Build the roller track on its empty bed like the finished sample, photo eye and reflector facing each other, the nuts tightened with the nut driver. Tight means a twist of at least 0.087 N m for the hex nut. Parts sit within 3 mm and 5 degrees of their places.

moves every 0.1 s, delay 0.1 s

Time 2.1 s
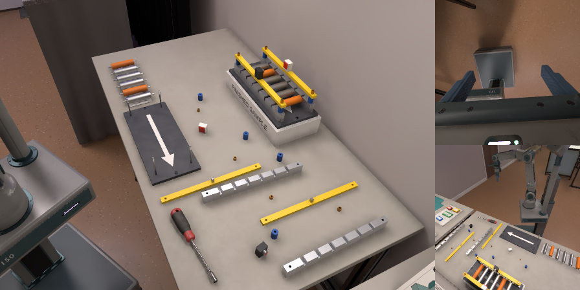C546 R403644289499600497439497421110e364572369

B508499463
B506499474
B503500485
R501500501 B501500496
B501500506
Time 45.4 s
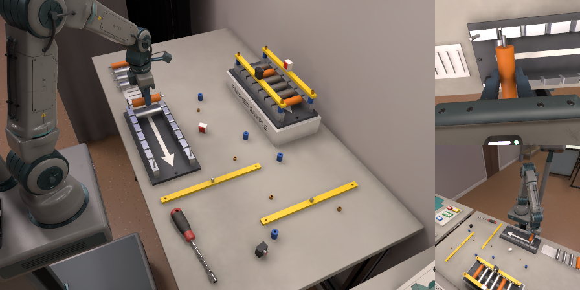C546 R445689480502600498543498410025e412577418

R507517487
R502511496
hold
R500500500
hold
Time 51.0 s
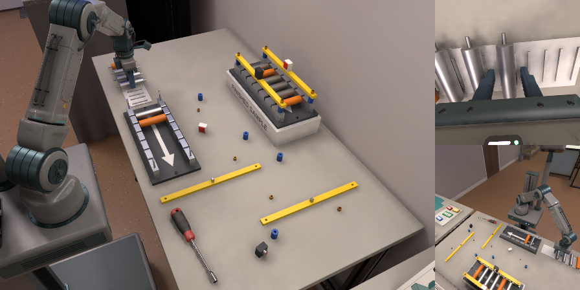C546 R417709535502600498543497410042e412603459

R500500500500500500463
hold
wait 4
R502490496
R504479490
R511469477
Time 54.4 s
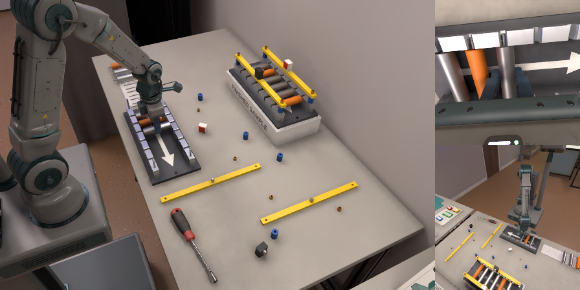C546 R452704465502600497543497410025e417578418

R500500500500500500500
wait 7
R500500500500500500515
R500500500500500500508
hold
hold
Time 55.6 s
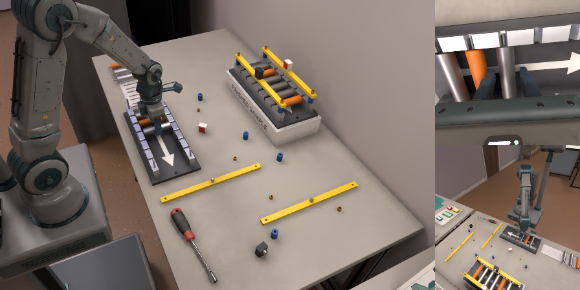C546 R452704465502600498543497410040e417578417

hold
hold
R499491501
R497481505
R491468517
R485463532500500500509
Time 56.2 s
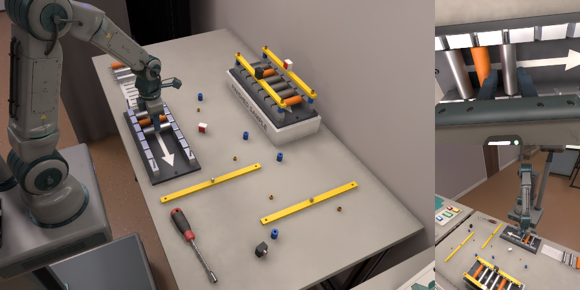C546 R451699466502600498543497410033e416577416

R478466547
R474475555
R472484559
R473490559
R472495559
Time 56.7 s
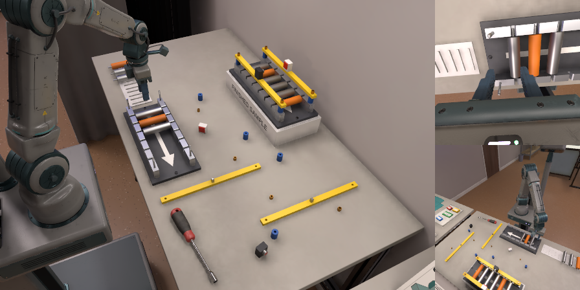C546 R439686491502600497543497410042e411577421

R471499560
R470502561
R472505561
R473508560
R474511559
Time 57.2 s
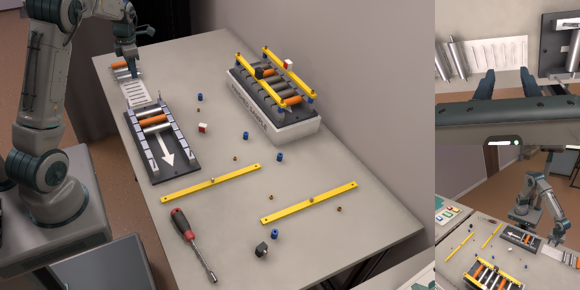C546 R424686522502600497543496410042e412587441

R474515556
R476519550
R484522534
R493521517
R499513504
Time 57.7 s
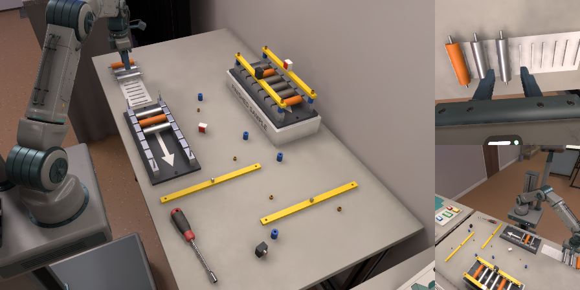C546 R413695546502600497543496410042e408604462

hold
hold
hold
hold
hold
R500507501
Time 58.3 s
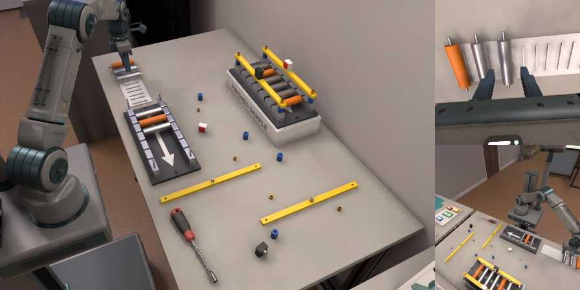C546 R413697546502600498543497410042e408606463

R500514502
R500523502
R499525502
R500522501
R500515500
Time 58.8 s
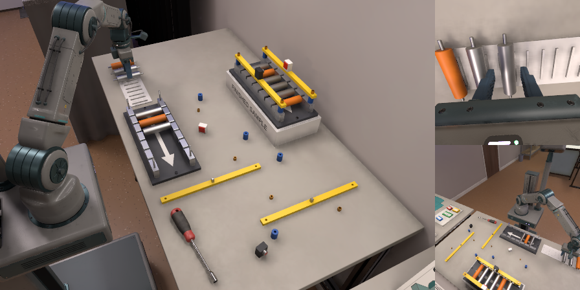C546 R412706547502600497543497410042e409609466

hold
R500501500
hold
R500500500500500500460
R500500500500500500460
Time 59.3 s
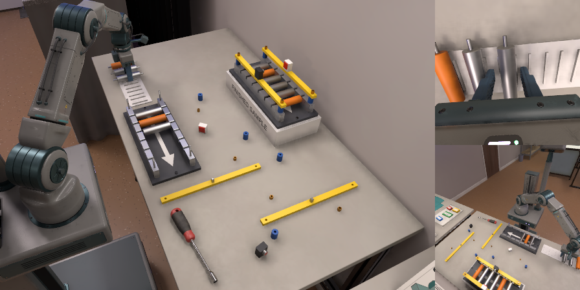C546 R413709547502600498543497410042e409611467

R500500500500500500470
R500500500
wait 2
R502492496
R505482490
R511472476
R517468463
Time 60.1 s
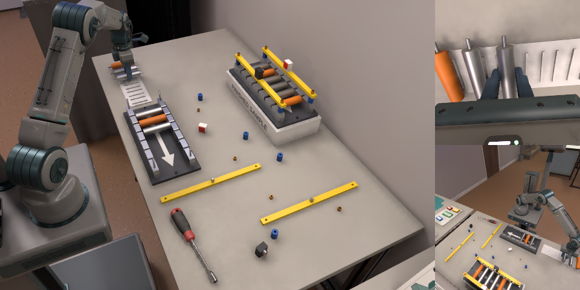C546 R413706545502600498543497410025e409608465

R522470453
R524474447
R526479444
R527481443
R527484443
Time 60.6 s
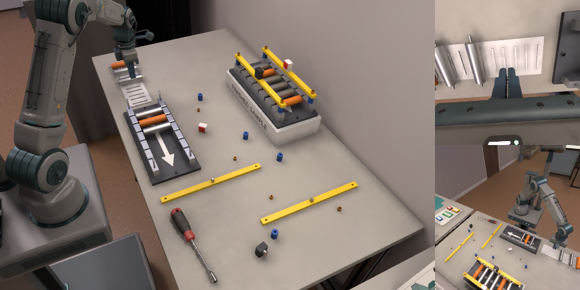C546 R424692522502600498543498410000e412590445

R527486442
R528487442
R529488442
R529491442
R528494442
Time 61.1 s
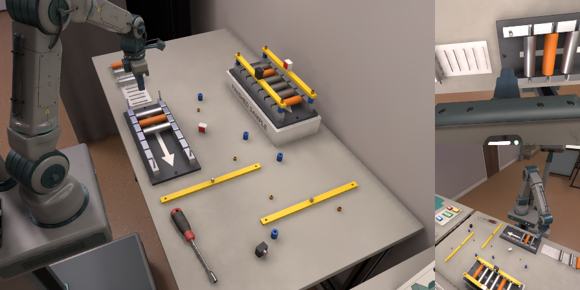C546 R439685493502600498543497410000e411578423

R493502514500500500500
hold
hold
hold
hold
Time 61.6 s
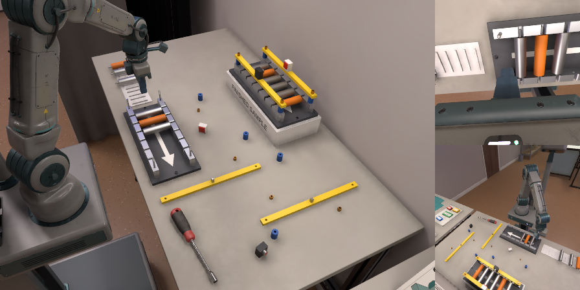C546 R439685492502600497543497410000e411578421

R496501510
R487504528500500500540
R481504539500500500540
R478503547500500500536
R473504555
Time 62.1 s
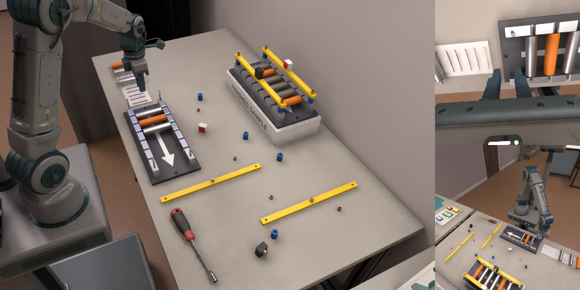C546 R436685499502600498543497410037e412580427

R473504557
R473505557
R473507556
R474511553
R478513546
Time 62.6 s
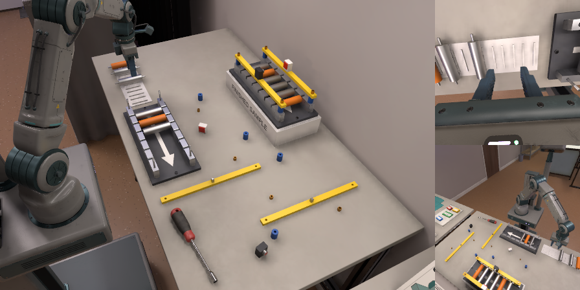C546 R422688528502600498543497410042e411592447

R486517529
R493519512
R498513501
hold
hold
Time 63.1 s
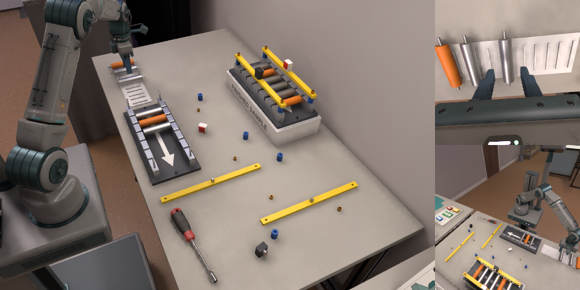C546 R415696541502600498543497410042e409601459

hold
hold
R501508501
R501517501
R501526501
R501528500
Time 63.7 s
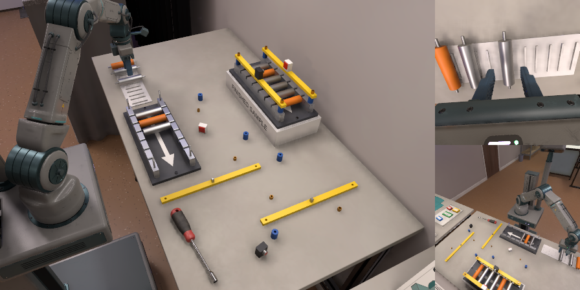C546 R415699541502600498543497410042e410603460

R500524499
R500517499
R500508500
hold
R500500500
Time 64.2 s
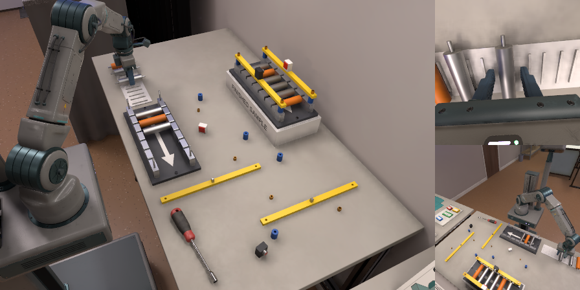C546 R416709541502600498543497410042e410606463

R500499500500500500460
R500499500500500500460
R500500500500500500460
hold
hold
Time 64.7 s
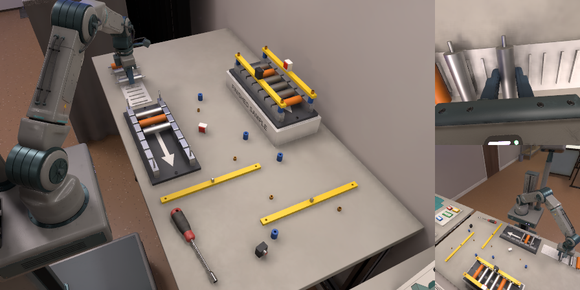C546 R415709541502600498543497410025e410607463

R500500499
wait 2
R502490495
R505480488
R513470474
R519467460
R525468449
